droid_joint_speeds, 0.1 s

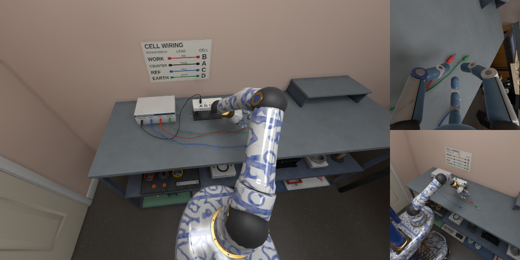R joints 26 52 31 95 89 -71 16, 592 -229 84, 14 -78 -61, -81 -44 39, 26, tips 0 -21 147, 18 11 147, -19 11 147. Torso joints 586. Base. Camera 17 143 726, 64 -7 -77, -11 -99 0

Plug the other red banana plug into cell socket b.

[-0.02, 0.25, -0.06, -0.01, -0.22, -0.03, 0.23, 0.81, 0.000, 0.000, 0.000, 0.000, 0.000, 0.000, 0.000, 0.000, 0.000, 0.013, 0.000, 0.000, 0.00]
